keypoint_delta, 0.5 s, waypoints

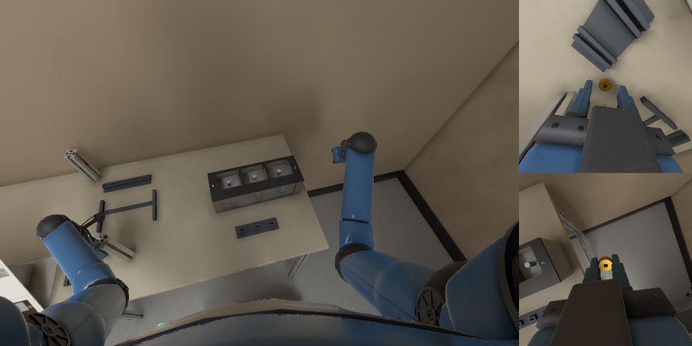R 304 712 535, 8 89 45, 99 -10 3, 24. L -582 871 242, 1 100 -1, -70 1 71, 48. Base. Camera 908, 0 83 55, 100 0 0

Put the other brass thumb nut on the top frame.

R501499501522499499475504497 L501522499498499502498501502 B500500500
